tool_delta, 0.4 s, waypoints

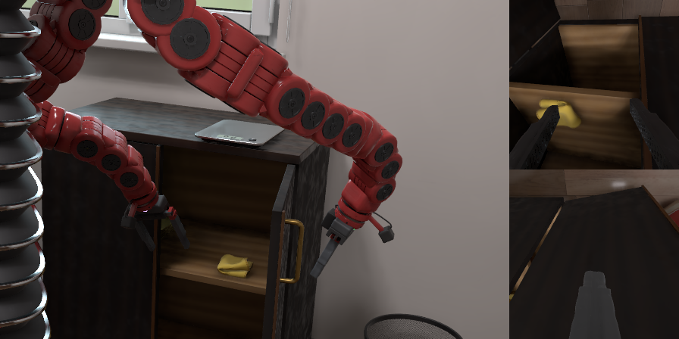R 169 568 1297, -36 92 16, -40 0 -92, 0. L -164 606 1482, 35 87 36, -92 25 30, 80. Camera 1144, 2 27 96, 100 -7 0

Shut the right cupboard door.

R491515513490501478501 L511518490501501500500
